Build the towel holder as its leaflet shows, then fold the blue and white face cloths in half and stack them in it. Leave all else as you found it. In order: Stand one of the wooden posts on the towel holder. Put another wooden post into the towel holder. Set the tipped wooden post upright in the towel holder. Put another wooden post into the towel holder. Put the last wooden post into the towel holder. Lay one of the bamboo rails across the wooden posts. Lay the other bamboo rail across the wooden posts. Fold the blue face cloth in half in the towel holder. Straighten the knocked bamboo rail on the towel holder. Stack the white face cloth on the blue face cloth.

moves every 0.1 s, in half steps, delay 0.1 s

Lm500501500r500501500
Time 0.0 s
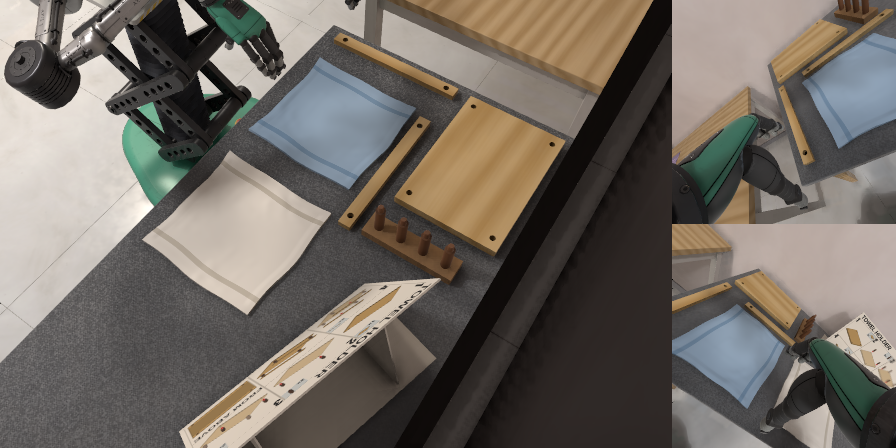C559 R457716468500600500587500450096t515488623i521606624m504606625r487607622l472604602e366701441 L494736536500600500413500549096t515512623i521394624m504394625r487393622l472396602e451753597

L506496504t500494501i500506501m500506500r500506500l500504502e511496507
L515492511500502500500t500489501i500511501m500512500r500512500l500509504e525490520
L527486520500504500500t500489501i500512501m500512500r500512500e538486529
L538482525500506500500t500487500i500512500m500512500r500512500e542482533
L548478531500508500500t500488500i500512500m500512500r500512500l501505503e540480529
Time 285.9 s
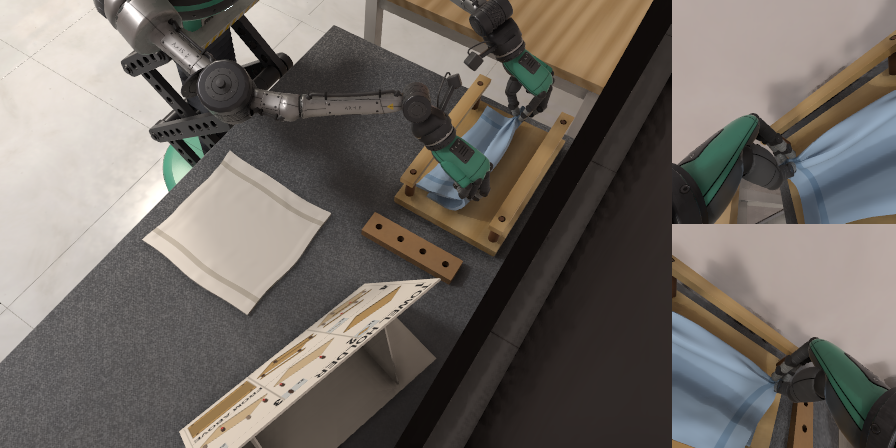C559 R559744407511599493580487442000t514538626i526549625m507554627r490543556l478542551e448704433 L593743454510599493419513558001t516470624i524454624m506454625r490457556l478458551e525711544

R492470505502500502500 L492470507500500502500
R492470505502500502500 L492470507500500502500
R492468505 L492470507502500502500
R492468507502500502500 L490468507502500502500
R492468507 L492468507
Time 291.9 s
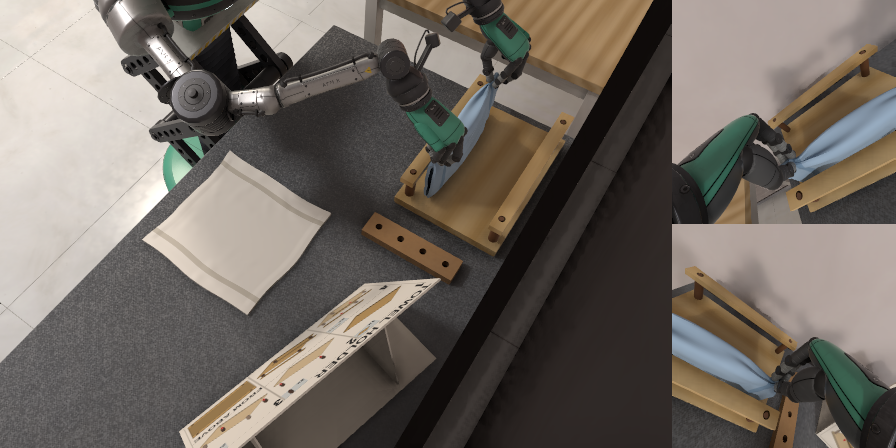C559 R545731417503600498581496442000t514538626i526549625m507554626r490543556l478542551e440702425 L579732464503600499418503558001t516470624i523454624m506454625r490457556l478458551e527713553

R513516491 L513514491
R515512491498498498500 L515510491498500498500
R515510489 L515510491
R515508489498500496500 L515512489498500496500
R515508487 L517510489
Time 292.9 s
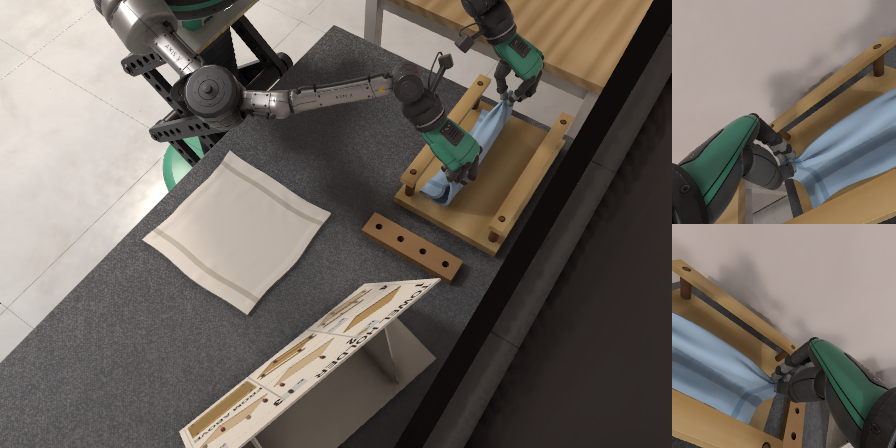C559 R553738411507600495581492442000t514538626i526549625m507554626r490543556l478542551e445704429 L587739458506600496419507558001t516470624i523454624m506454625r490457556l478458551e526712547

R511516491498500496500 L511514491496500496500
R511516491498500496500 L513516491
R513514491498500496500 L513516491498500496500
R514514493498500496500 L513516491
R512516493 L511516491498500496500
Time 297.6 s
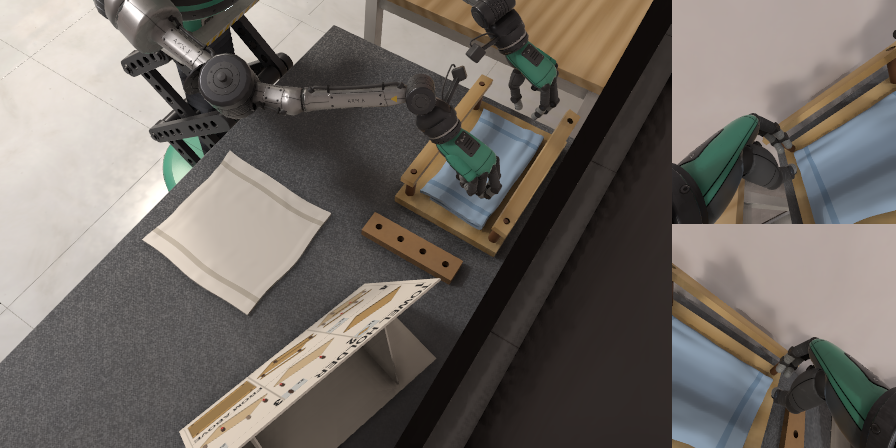C559 R560739406512599492581486443023t515528624i524566625m506566625r490540566l478539559e450702434 L593739453511599492419514558023t515472625i524434625m506434625r490460566l478461560e525709543

hold
hold
R500506498t500497500i500503500m500502500 L502506498502500502500t500503500i500497500m500498500
R502514498500502502500t500493500i500506500m500506500 L506514498t500506500i500494500m500494500
R504522496502502504500t500494500 L508520497502500504500i500494500
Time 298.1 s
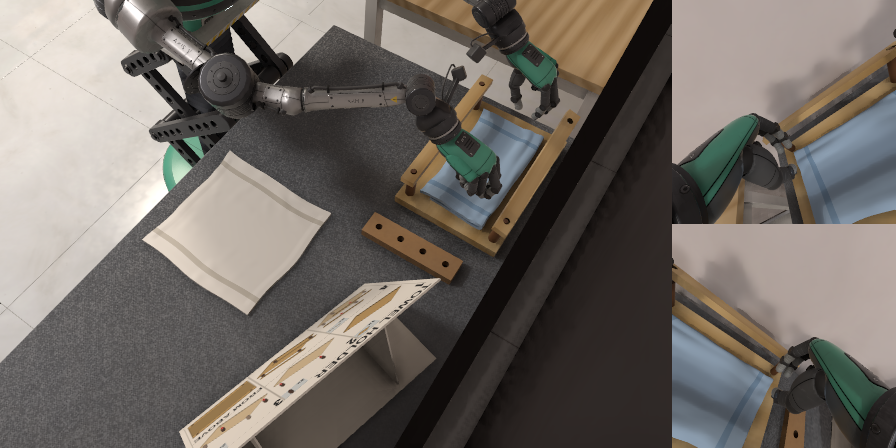C559 R561740406511599492581486442028t515526624i524568625m506568625r490540566l478539559e451702435 L594740453511599493419513558028t515475625i524432625m506432625r490460566l478461560e525709542

R506526496502500504500 L510524497502500504500
R506530496504500504500 L510530495502500504500
R504536496504500506500 L510534497502500504500
R506538496 L510536499504500504500
R506538498502500504500 L508536499502500504500
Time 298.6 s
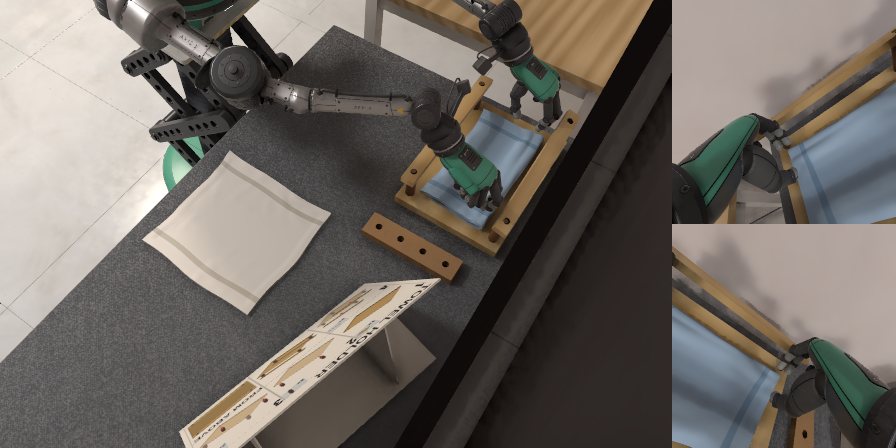C559 R562748405507600495581492442035t515522624i524572625m506572625r490540566l478539559e454702439 L596747452507600495419508558035t515478625i524428625m506428625r490460566l478461560e523707538

R504536498 L502536500
R502532500 L500534502
R500528500 L500528500
R498522500 L500522500
R498516500 L500518500
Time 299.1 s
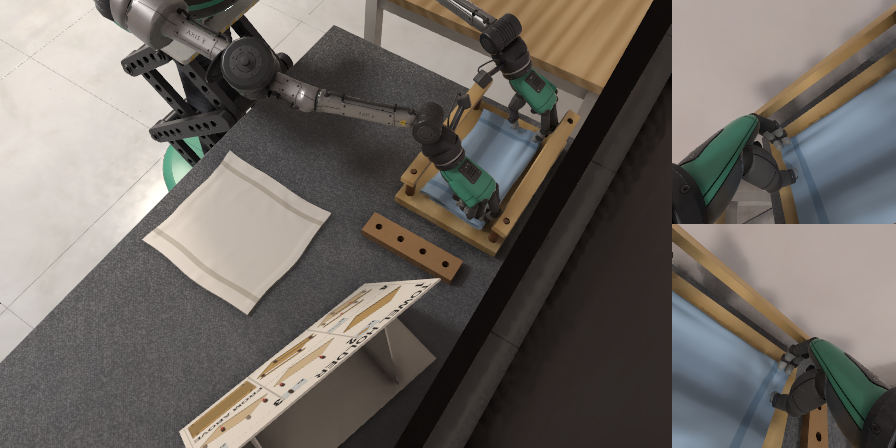C559 R562757404506600496581493442035t515522624i524572625m506572625r490540566l478539559e458703445 L597756452505600496419507558035t515478625i524428625m506428625r490460566l478461560e521708534

R498512500 L500514502
R498508500 L500506500
hold
R498502500t500499500 L496502502
R496502502 L494502504
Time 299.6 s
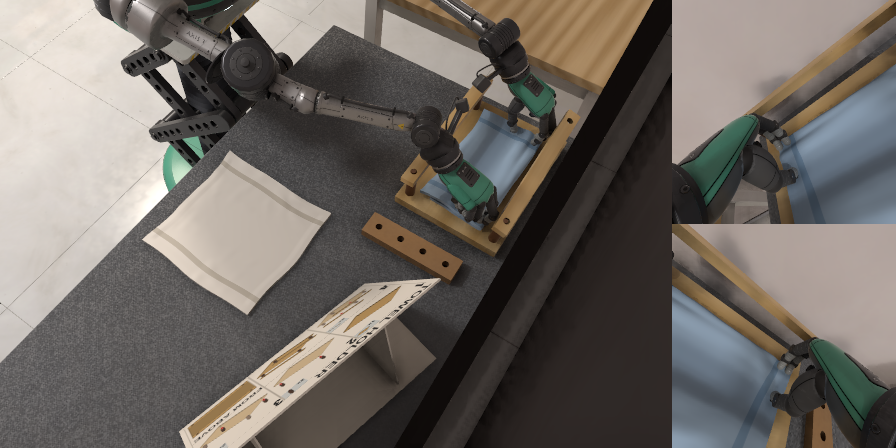C559 R562758404506600496581493442035t515523624i524572625m506572625r490540566l478539559e458703445 L597758453506600496419507558035t515478625i524428625m506428625r490460566l478461560e520708534

R492502507 L493502509t500501500
R490500507t500498500 L489500509
R490500507 L487502509t500502500
R490502507t500497500 L487502509
R490502507 L489502509t500503500
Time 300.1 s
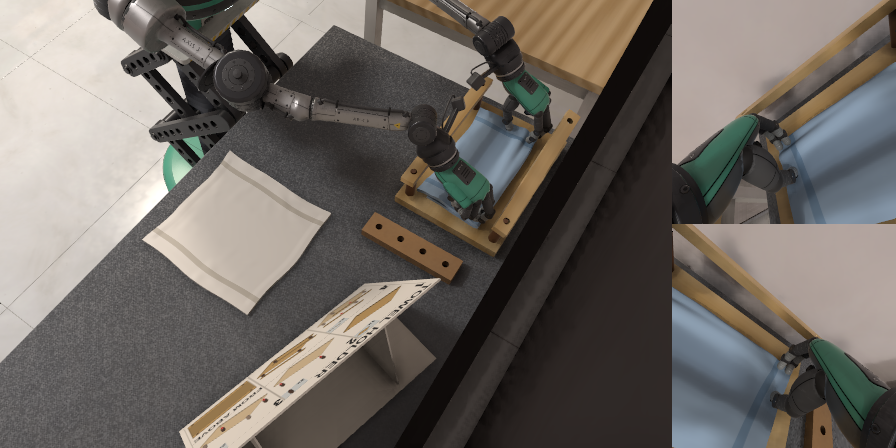C559 R560759406506600496581493442035t515522624i524572625m506572625r490540566l478539559e454707440 L594758455506600496419507558034t515477624i524428625m506428625r490460566l478461560e522713540

R490500505 L489500509
R492500505t500498501 L491500509
R494500504t500498501e493498490 L492502507
hold
L498500500
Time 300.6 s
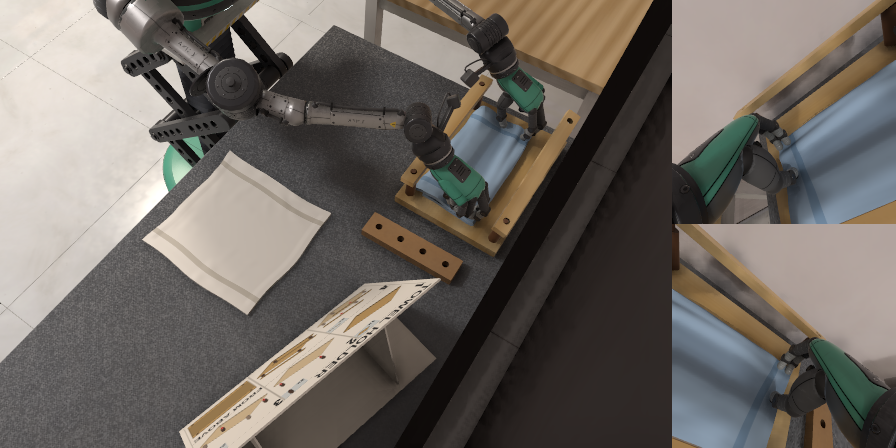C559 R558758407506600496581493442035t515522625i524572625m506572625r490540566l478539559e451707438 L592758456506600496419507558035t515478624i524428625m506428625r490460566l478461560e522716543

R500496500 L500496500
R502490500 L500490500t499503501
R504484498 L502484498
R508480495 L506478496
R511480491t500501500 L513480491t500499500
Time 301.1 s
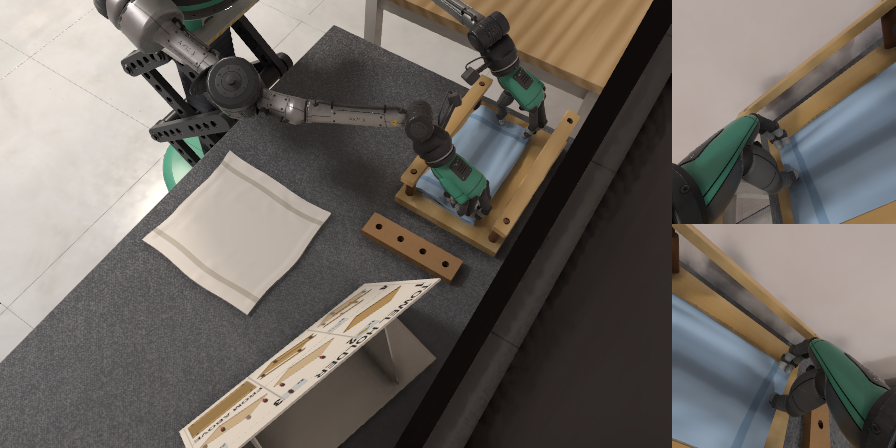C559 R559756407506600496581493442037t515520625i524572625m506572625r490540566l478539559e452706438 L592756456505600496419507558038t515481625i524428625m506428625r490460566l478461560e523715543

R515486491 L519486487t500498499
R515494489 L519494485
R513500491 L515500487t500498500
R508508493 L509506491t500499500
R504508498 L506508496
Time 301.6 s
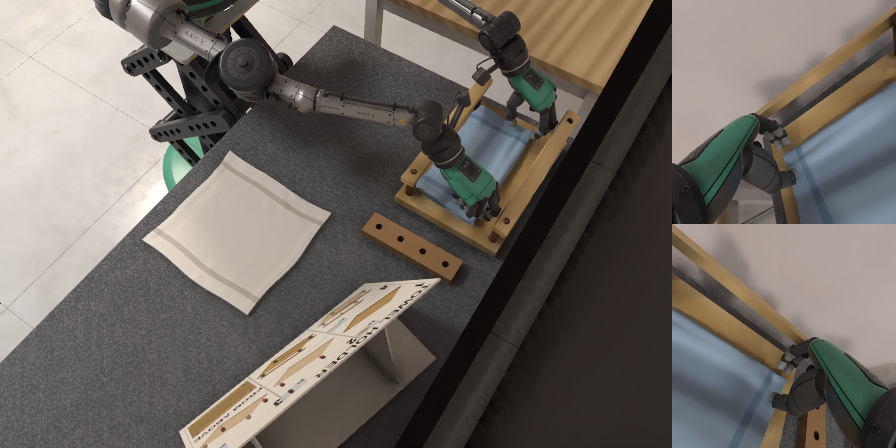C559 R562755404506600496581493442036t515521625i524572625m506572625r490540566l478539559e459702445 L597755453505600496419507558036t515479624i524428625m506428625r490460566l478461560e521708535

R502506498 L502506500
hold
hold
L500500500
hold
hold
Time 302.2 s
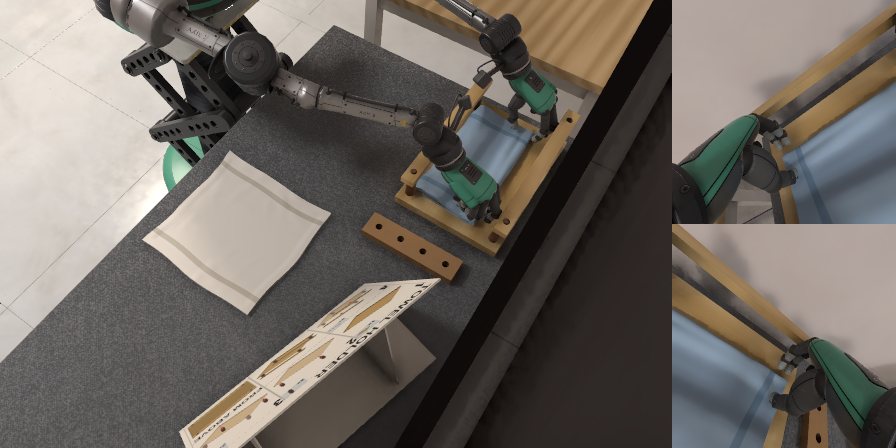C559 R563756404506600496581493442036t515521625i524572625m506572625r490540566l478539559e460701447 L597756453506600496419507558035t515478624i524428625m506428625r490460566l478461560e521708534

R500504500 L500502500
R500508500 L500506500
R498510502 L500510500
R498512500m500501500 L500512500
R498510500 L500510500
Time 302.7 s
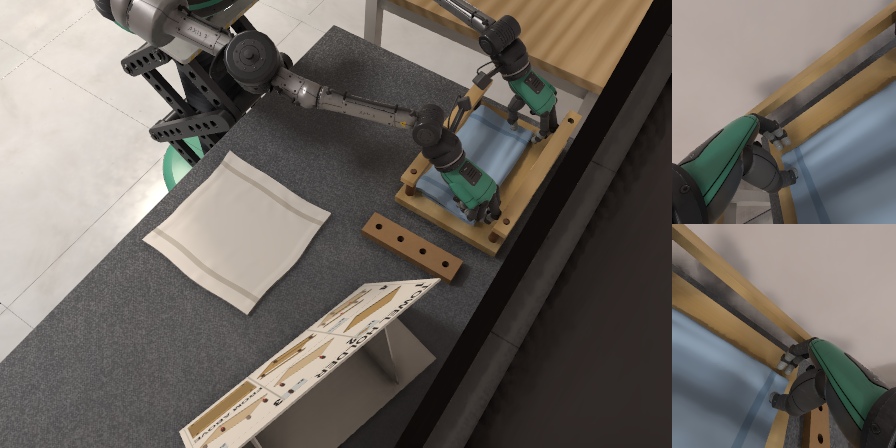C559 R563757404506600496581493442036t515521625i524572625m506572625r490540566l478539559e460702447 L597757453506600496419507558035t515478624i524428625m506428625r490460566l478461560e520708534

R500504502 L500506500
hold
R500502500t500500499
L500502500
hold
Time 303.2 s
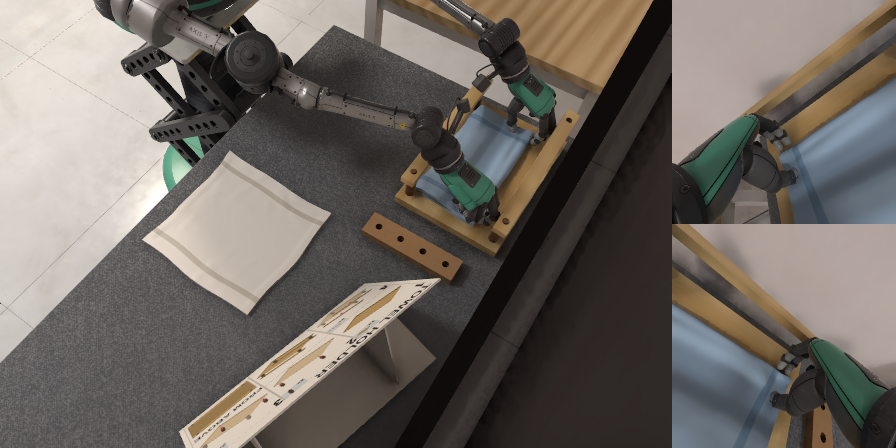C559 R563759404506600496581493442035t515522624i524572625m506572625r490540566l478539559e460702448 L597758453506600496419507558035t515478624i524428625m506428625r490460566l478461560e520708534

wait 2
Rt500503501i500495500m500495500 Lt500496500i500505500m500505500
hold
Rt500504501i500495500m500495500 Lt500496500i500505500m500505500
Rt500505500i500495500m500495500 Lt500496500i500505500m500505500
Rt500506500i500495500m500495500 Lt500496500i500505500m500505500
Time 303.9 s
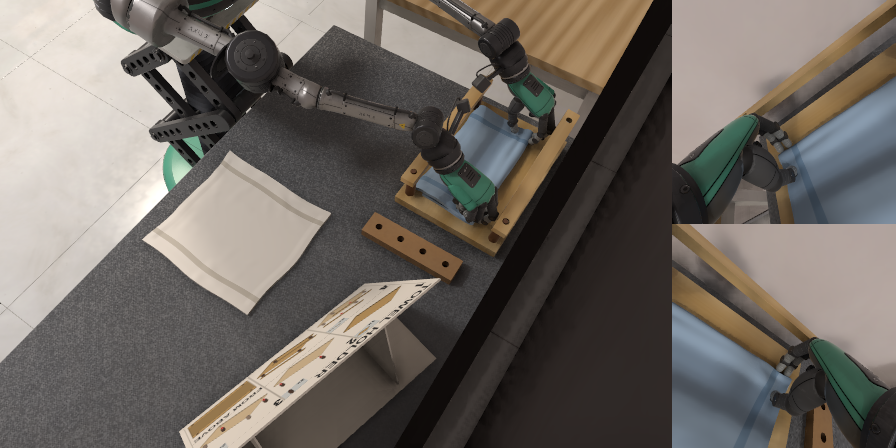C559 R563758404506600496581493442028t515524625i524567625m506567625r490540566l478539559e460702448 L597758453505600496419507558027t515475624i524433625m506433625r490460566l478461560e520708534

Rt500506500i500495500m500495500 Lt500496500i500505500m500505500
Rt500506500i500495500m500495500 Lt500496500i500505500m500505500
Rt500506500i500495500m500495500 Lt500495500i500505500m500505500
Rt500507500i500494500m500495500 Li500506500m500505500
Rt500507500i500494500m500494500 Lt500495500i500506500m500505500
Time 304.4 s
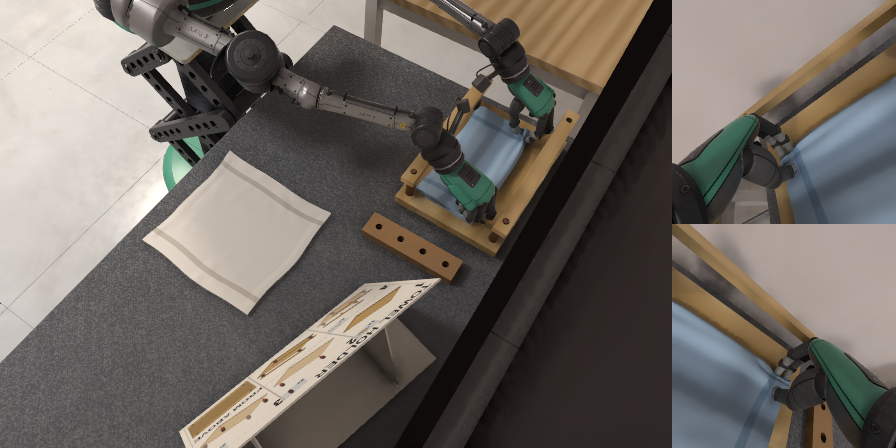C559 R563758404506600496581493442014t515531625i524559626m506560626r490540566l478539559e460702448 L597758453505600496419507558014t515470625i524441626m506441625r490460566l478461560e520708534

Rt500508499i500494500m500494500 Lt500495500i500506500m500505500
Rt500509499i500493500m500494500 Lt500494500i500506500m500506500
Rt500509499i500493499m500493499 Lt500493499i499507499m500506499
Rt500504499i499492498m500492499 Lt500492499i499507498m500507499
Ri499496498m500492498 Lt500496499i499506498m500508499
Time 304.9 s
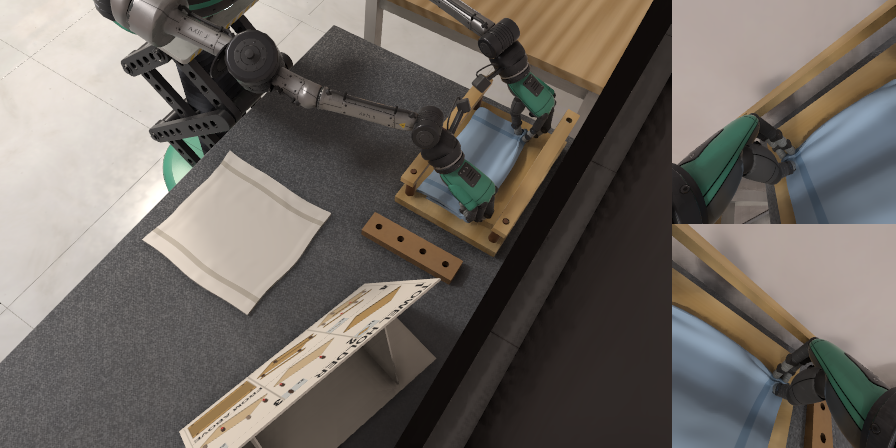C559 R563758404506600496581493442004t515535626i525553626m507555627r490540566l478539559e460701448 L597758453506600496419507558005t515467625i524448626m506446627r490460566l478461560e520708534

Rt500511497i498495498m499495497
Rt501517495i498494498m499494496r500501498l501500498 Lt500491498m499505497
Rt501520495i498493498m499494496r500500497 Lt501486496i498506498m499505496r500500497l501500498
Rm499493496l501500497 Lt501484496m499506496
Rr500500497 Lr500500497l501500497
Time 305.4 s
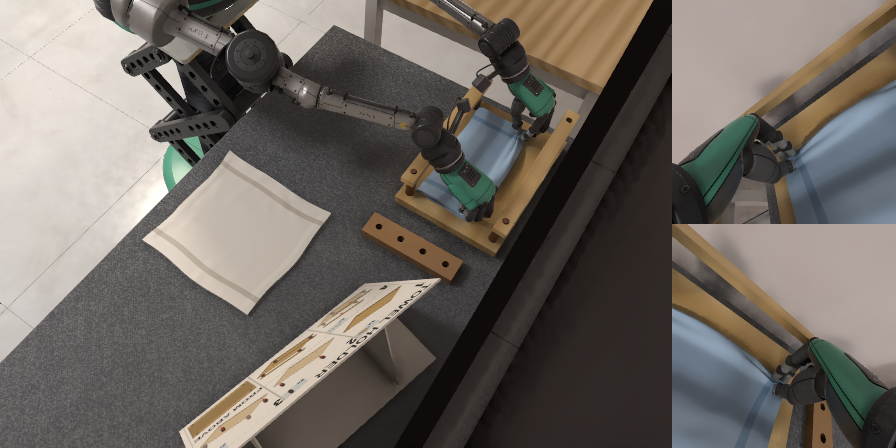C559 R563758404506600496581493442002t515535626i524551626m507553626r490540564l479539558e460701448 L597758453506600496419507558001t515466625i525449626m506449626r490460565l479461559e520708534

Ri498493497r500500497l500500498 Lt501486496r500500497
Rt501518494r500500497l500500498 Li497507498r500500497l501500497
Rr500500497l500500498 Lt501486495r500500497
Rr500500497l500501498 Li498508497r500500497l500500498
Rl500501498 Lr500499497l500500498
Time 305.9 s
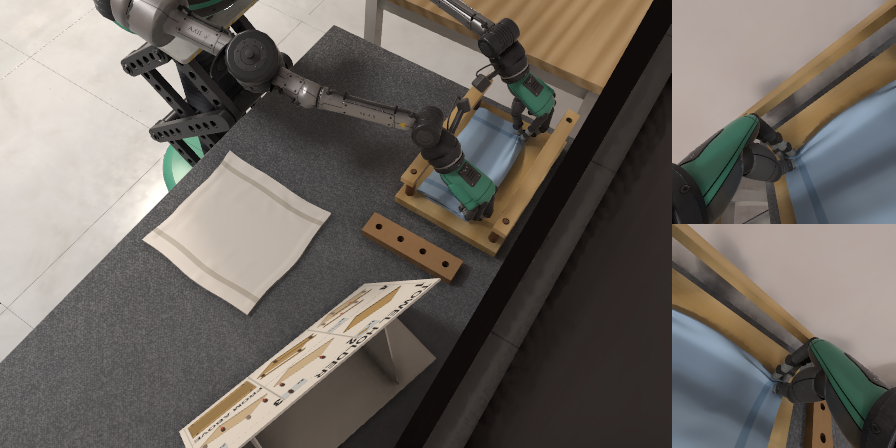C559 R563758404506600496581493442002t515536626i525551626m507554626r490540560l479540554e460701448 L597758453506600496419507558000t515465625i524451625m506449626r490460560l479461554e520708534

Rr500501498l500501498 Ll500500498
R498500498r500501498l500501498 L500498500m499506497r500499498l500499498
R498496498 L500494500
R498492498498500498500r500501499 L500492500500500498500r499499499l500499499
R498488500l500501499 L498488500l500499499
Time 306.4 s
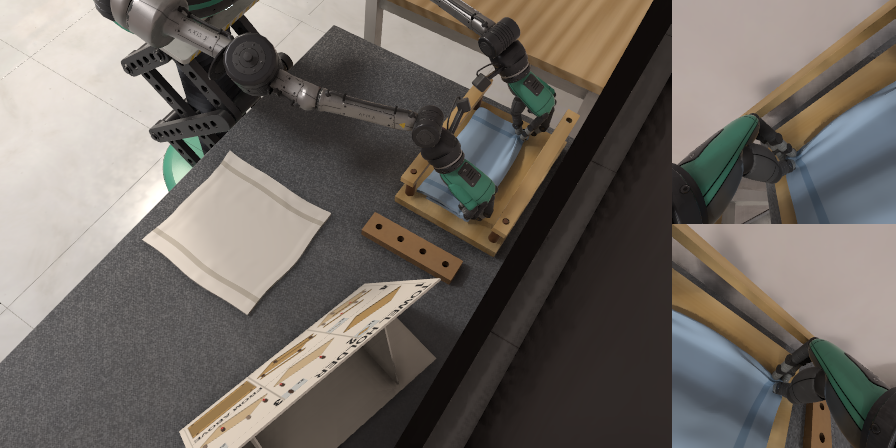C559 R563757404506600496581492442002t515536626i525551626m507554626r490541557l478541552e459703446 L597757453506600496419507558000t516466625i525451625m506451625r490459557l479460552e520708534

R496484502r499501499 L496484502r500499499
R498482502500500498500r499501499 L498480502498500498500r500498499l500499499
R498484502498500498500r499502499 L498482500
R498484502 L498482500498500498500
R498482502498500498500 L498482502
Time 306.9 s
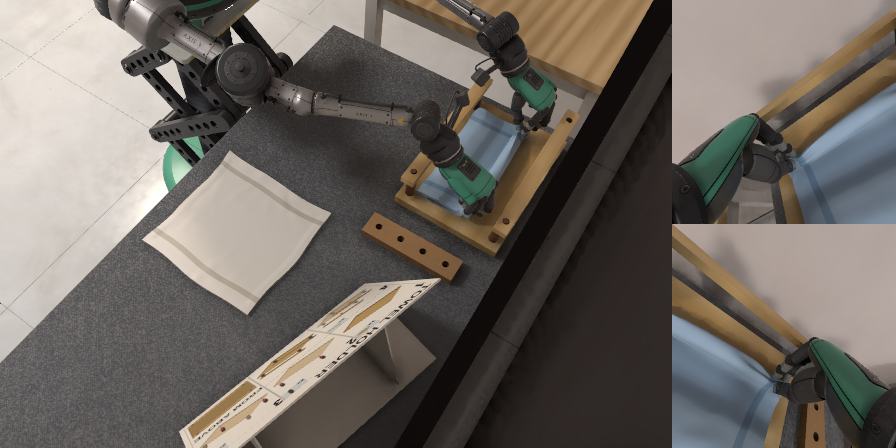C559 R562753404508600494581490442002t515536626i525551626m507554626r490543556l478542551e456703441 L597753453507600495419509558000t516466625i525451625m506452625r490457556l478458551e522710537

R498480500 L498482504500500498500
R498482502500498498500 L496482502500500498500e509498513
R496482500500500498500 L496480500498500498500
R496482502498500498500 L498482502498500498500
R498482502498500496500 L498482500498500498500
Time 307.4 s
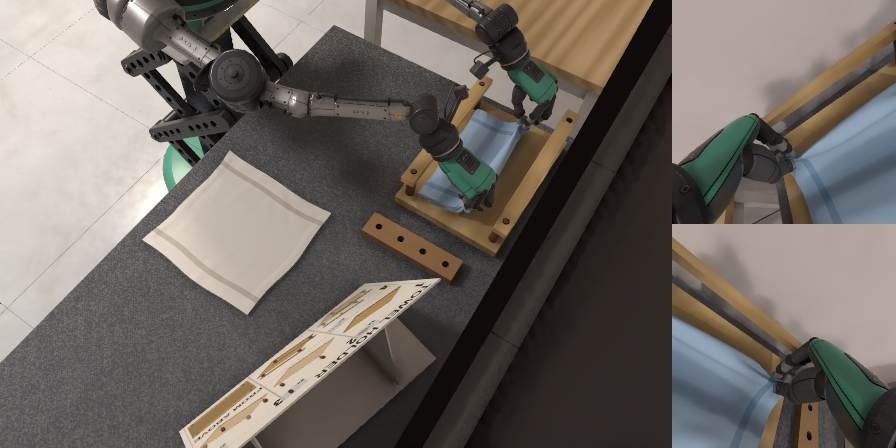C559 R562749405510599493581488442002t515536626i525551626m507554626r490543556l478542551e453704438 L596749453509599494419511558000t516465625i525451625m506452625r490457556l478458551e523710540

R498484500 L498486502
R498488500 L498486502498500498500
R498488502 L498488502
R498490504498500498500 L498490502
hold
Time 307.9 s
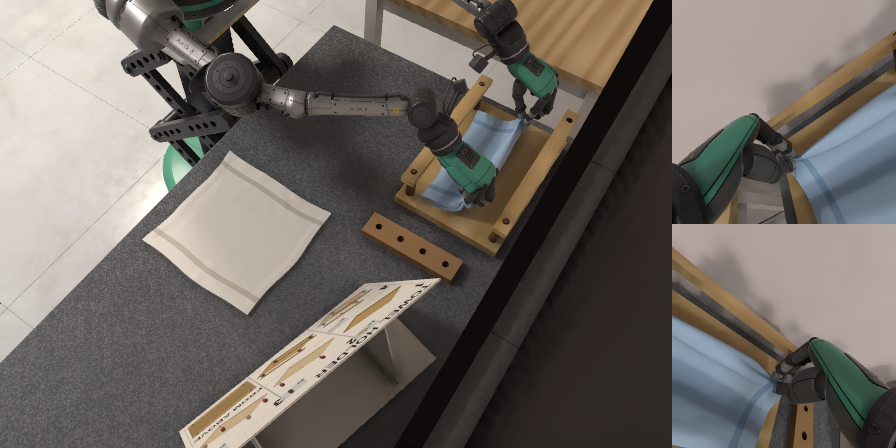C559 R561745405511599492580486442002t515536626i525551626m507554626r490543556l478542551e452704436 L596745453511599492419513557000t516465625i525451625m506452625r490457556l478458551e524710542

R498498500
L500500500500500498500
hold
hold
hold
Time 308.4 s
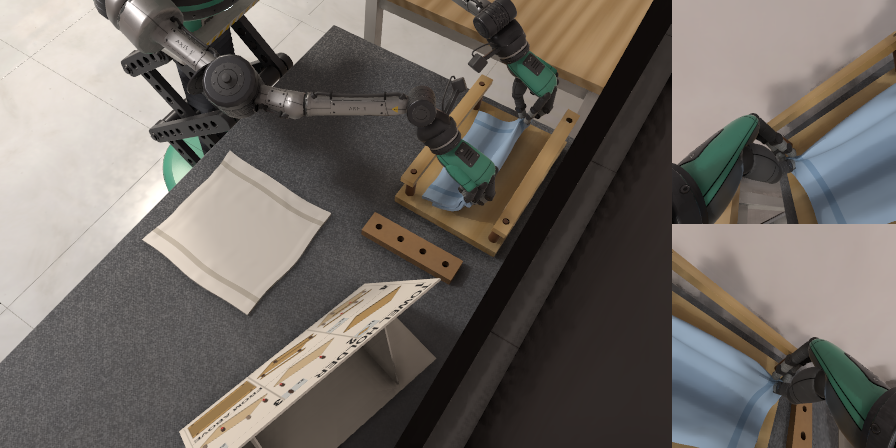C559 R561745405512599492580486442002t515536626i525551626m507554626r490543556l478542551e451704436 L596745453511599492419514557000t516465625i525451625m506452625r490457556l478458551e524710542

R496490504502500502500 L494490504502500502500
R492480507502500504500 L490482507502500504500
R489474509502500504500e493484488 L487474509502500504500
R487474511502500504500 L485472511502500504500
R485472509502500504500 L485470511502500504500
R485472511504500504500 L485472511504500504500
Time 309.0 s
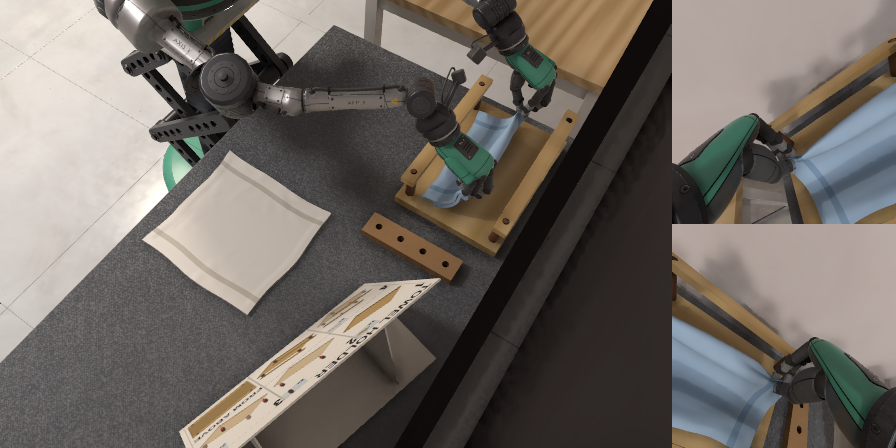C559 R559740407509599493581489442002t515536626i525551626m507554626r490543556l478542551e450701433 L593740455509599494419510558000t516466625i525451625m506452625r490457556l478458551e526709544

R485472511504500504500 L485474511504500504500
R485474511 L485474511502500504500
R483474513502498504500 L483476513
R481474513 L481476515502502502500
R479476513 L481478515502500504500
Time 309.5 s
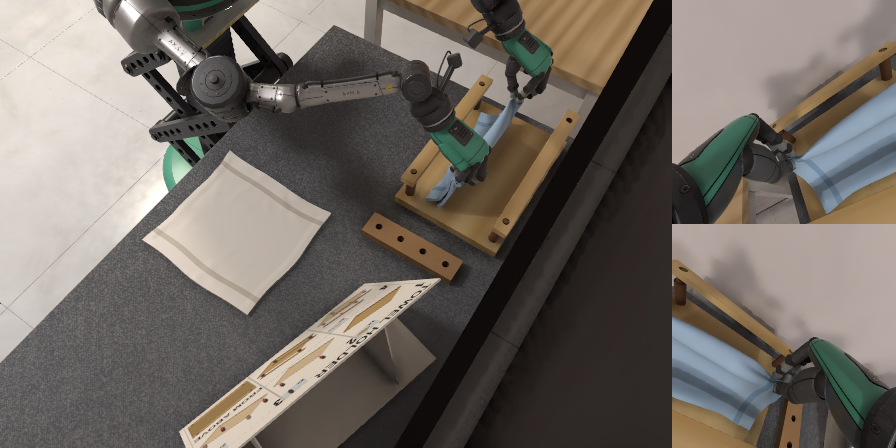C559 R555734410506600496581493442001t515536626i525551626m507554626r490543556l478542551e447700430 L589734459506600496419507558000t516466625i525451625m506452625r490457556l478458551e527709548

R479478513502500502500 L481478513
R479478513 L479480513502500502500
R481476515502500502500 L479480515
R481478513500500504500 L479480515502500502500
R481480513 L481480515502500504500
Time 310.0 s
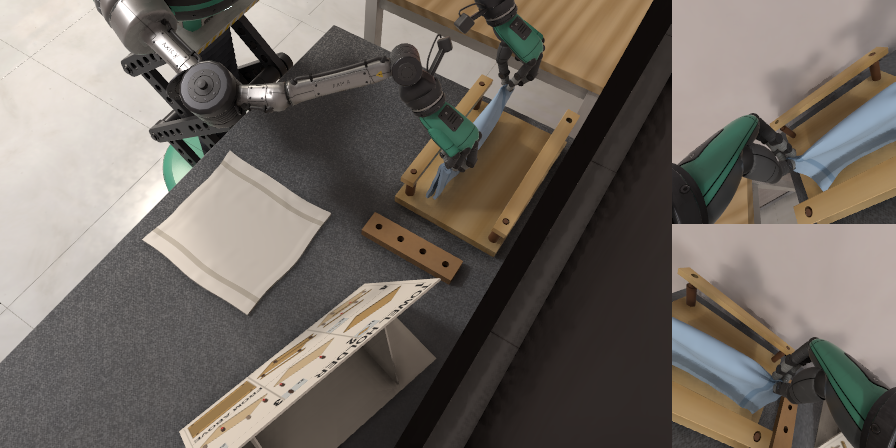C559 R549728414505600497581494442001t515536626i525551626m507554626r490543556l478542551e443699427 L583728462505600497419505558000t516466625i525452625m506452625r490457556l478458551e528710551

R483484511502500502500 L483482513
R487488509 L487484509
R492492505 L492492505
R498496502500500502500 L498496502
hold
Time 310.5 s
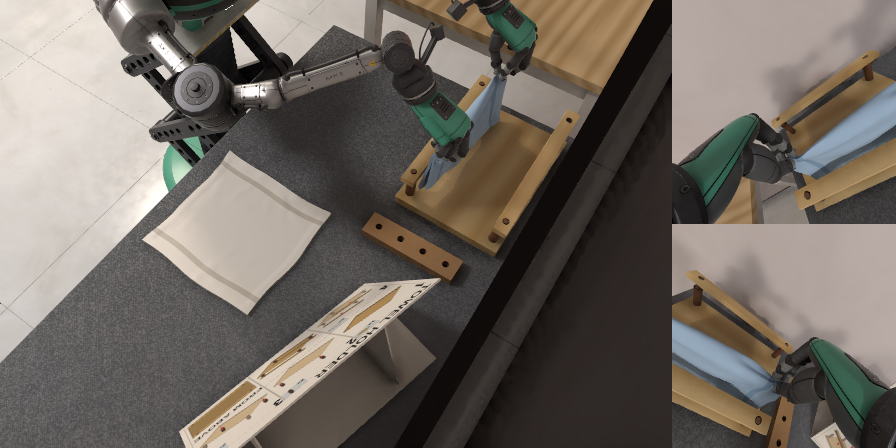C559 R546725416504600498581496442001t515536626i525551626m507554626r490543556l478542551e442699425 L580725465503600498419504558000t516466625i525452625m506452625r490457556l478458551e529710553

hold
hold
hold
hold
hold
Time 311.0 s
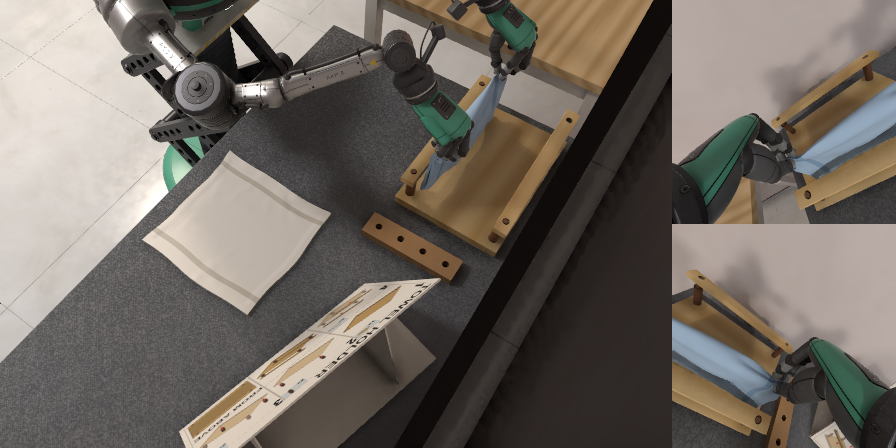C559 R546725416503600498581496442001t515536626i525551626m507554626r490543556l478542551e442699426 L580725465503600498419503558000t516466625i525452625m506452625r490457556l478458551e529710553

hold
hold
hold
hold
hold
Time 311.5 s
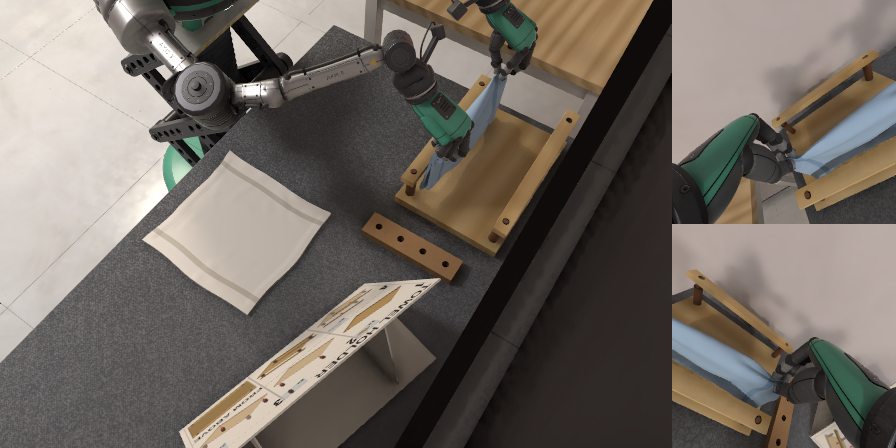C559 R546725416503600498581496442001t515536626i525551626m507554626r490543556l478542551e442699426 L580725465503600498419503558000t516466625i525452625m506452625r490457556l478458551e529710553

hold
hold
hold
hold
hold
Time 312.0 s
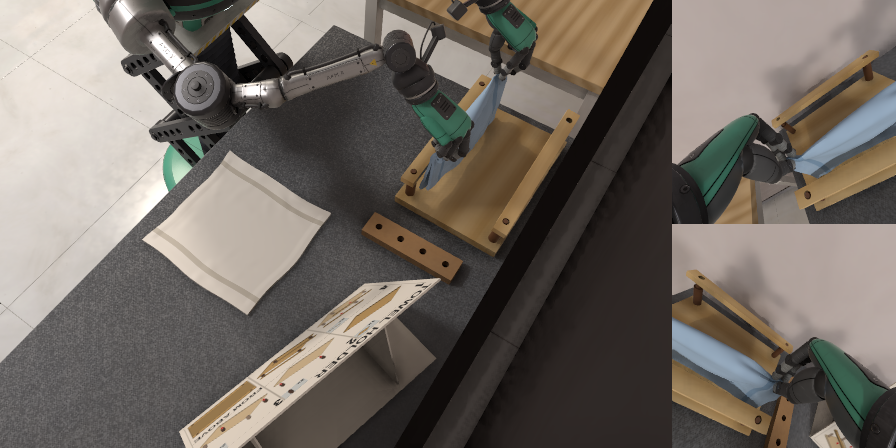C559 R546725416503600498581496442001t515536626i525551626m507554626r490543556l478542551e442699426 L580725465503600498419503558000t516466625i525452625m506452625r490457556l478458551e529710553

hold
hold
hold
hold
hold
